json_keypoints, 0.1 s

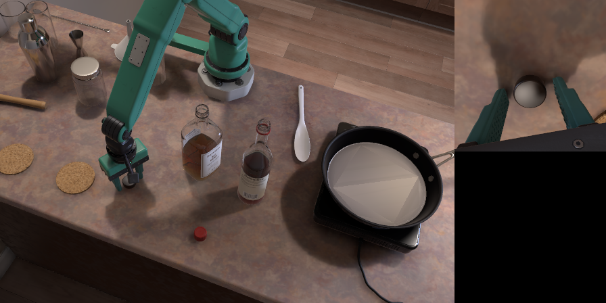R 450 -103 926, 0 0 -100, 85 -53 0, 53. Camera 982 306 1969, -56 -16 -81, -35 94 6
{"arm": {"points": [450.3, -103.5, 1046.0, 419.0, -84.2, 926.1, 481.0, -122.7, 925.9]}}

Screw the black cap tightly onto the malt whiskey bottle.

{"arm": {"points": [450.2, -103.5, 1043.0, 436.0, -94.8, 923.0, 464.0, -112.2, 922.9]}}
